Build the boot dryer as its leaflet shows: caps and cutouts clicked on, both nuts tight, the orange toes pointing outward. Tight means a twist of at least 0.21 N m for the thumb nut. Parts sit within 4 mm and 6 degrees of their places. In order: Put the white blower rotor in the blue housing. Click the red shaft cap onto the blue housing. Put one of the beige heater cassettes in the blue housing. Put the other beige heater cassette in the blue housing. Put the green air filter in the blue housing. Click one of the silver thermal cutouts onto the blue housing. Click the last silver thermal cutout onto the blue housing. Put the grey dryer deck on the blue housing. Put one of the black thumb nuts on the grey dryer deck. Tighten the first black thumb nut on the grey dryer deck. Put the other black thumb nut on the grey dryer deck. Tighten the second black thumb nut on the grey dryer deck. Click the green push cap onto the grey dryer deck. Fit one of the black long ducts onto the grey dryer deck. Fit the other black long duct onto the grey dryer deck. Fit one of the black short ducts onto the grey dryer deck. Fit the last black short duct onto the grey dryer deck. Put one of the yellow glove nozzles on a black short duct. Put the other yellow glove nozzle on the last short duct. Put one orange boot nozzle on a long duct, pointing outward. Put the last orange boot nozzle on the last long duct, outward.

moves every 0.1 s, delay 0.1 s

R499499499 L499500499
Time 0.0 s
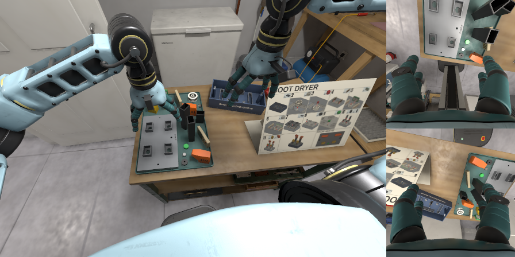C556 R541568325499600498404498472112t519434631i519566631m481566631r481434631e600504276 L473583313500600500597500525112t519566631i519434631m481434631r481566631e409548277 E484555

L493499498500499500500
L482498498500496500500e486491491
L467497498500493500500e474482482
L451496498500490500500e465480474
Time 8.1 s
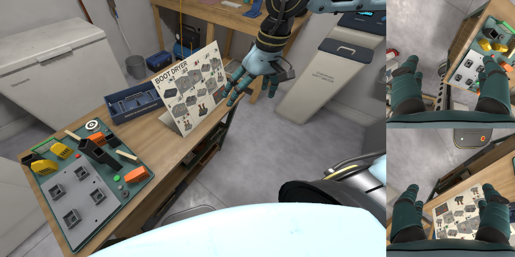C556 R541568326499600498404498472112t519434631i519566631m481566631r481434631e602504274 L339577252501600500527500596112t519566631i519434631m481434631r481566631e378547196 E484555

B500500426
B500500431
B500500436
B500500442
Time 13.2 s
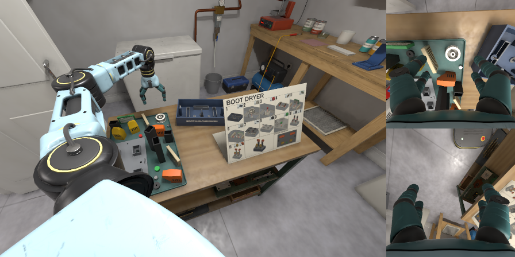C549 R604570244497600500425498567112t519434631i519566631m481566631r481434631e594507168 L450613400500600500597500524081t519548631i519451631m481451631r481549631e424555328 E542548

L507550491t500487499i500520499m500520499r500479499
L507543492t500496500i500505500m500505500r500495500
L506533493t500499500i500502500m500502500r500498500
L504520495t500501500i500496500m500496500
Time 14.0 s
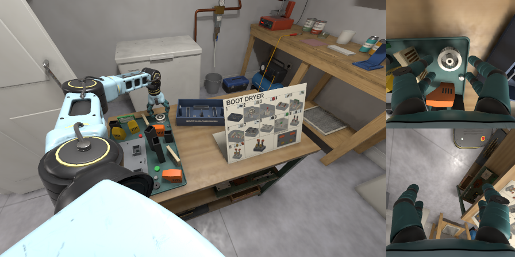C549 R604570244497600500425498567112t519434631i519566631m481566631r481434631e594507168 L453633397500600500597500524062t519539631i519461631m481461631r481539631e425559328 E542548

hold
L499508497t500499500i500501500m500501500r500499500
L498516496
L498520496
L499518497
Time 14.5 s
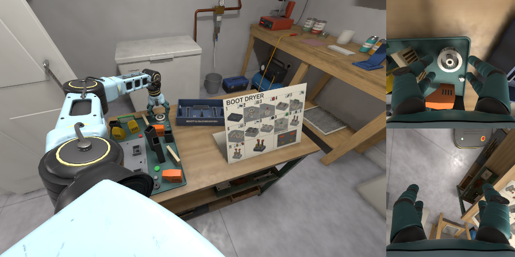C549 R604570244497600500425498567112t519434631i519566631m481566631r481434631e594507168 L453635397500600500597500524061t519538631i519461631m481461631r481539631e426560328 E542548

L499515498
L500513499
L500509499
L500505499
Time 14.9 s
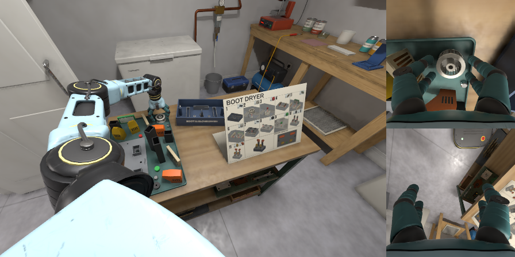C549 R604570244497600500425498567112t519434631i519566631m481566631r481434631e594507168 L452641396500600500597500524060t519538631i519462631m481462631r481538631e427561329 E542548

hold
hold
hold
Lt500494500i500506500m500506500r500494500
Lt500488500i500512500m500512500r500488500
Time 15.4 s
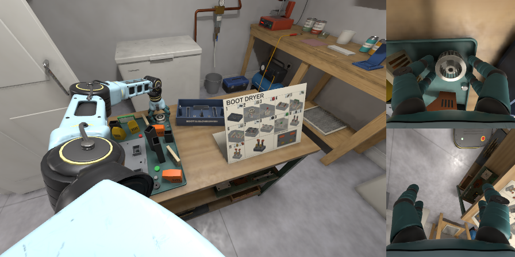C549 R604570244497600500425498567112t519434631i519566631m481566631r481434631e594507168 L452642396500600500597500524060t519538631i519462631m481462631r481538631e427562329 E542548

Lt500488500i500512500m500512500r500488500
Li500508500m500508500r500492500
Lt500497499i500506499m500506499r500494499
Lt500492497i500514496m500514496r500487496
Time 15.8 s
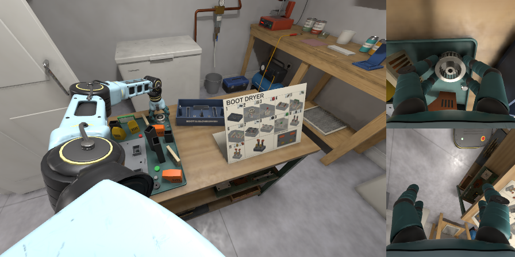C549 R604570244497600500425498567112t519434631i519566631m481566631r481434631e594507168 L452643396500600500597500524041t519528631i519471631m481471631r481528631e427562329 E542548

Lt500486496i500522493m500523493r500479493
Lm500521493
Lr500482494
hold
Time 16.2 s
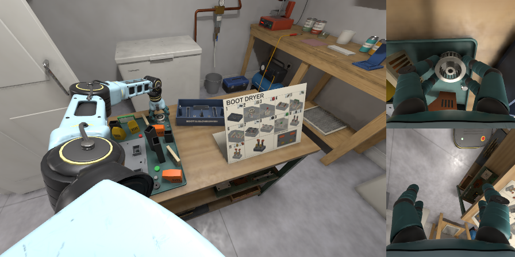C549 R604570244497600500425498567112t519434631i519566631m481566631r481434631e594507168 L452643396500600500597500524038t519527630i519473631m481473631r481526630e427562329 E542548

hold
L500492498m500520494
L499483498
L500470498500501500500
L501460498500502500500
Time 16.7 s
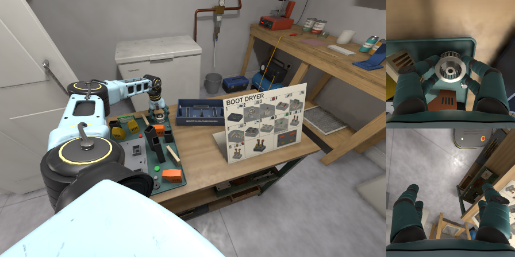C549 R604570244497600500425498567112t519434631i519566631m481566631r481434631e594507168 L452640396500600500597500524038t519527630i519473631m481473631r481526630e426561329 E542548

L503454498500504500500
L506451496500507500500
L508450495499509500500
L509452494499510501500
